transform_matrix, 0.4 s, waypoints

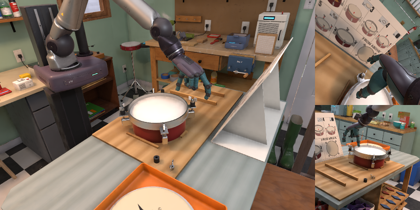R 634 219 137, 0 0 -100, 98 21 0, 96, tips 15 -11 123, 24 104 124, 6 105 125, -10 40 66, -22 39 60. Base. Camera 1039 -318 469, -64 58 -50, 69 72 -5
matrix: -0.208 0.978 -0.003 0.634 0.978 0.208 0.004 0.219 0.004 -0.003 -1.000 0.137; gripper: 0.096; thumb: 0.015 -0.011 0.123; index: 0.024 0.104 0.124; middle: 0.006 0.105 0.125; ring: -0.010 0.040 0.066; little: -0.022 0.039 0.060
base: 0.000 0.000 0.000

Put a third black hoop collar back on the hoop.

matrix: -0.466 0.885 -0.004 0.580 0.885 0.466 0.000 0.239 0.002 -0.004 -1.000 0.145; gripper: 0.087; thumb: 0.015 0.000 0.125; index: 0.024 0.099 0.126; middle: 0.006 0.100 0.125; little: -0.021 0.039 0.059
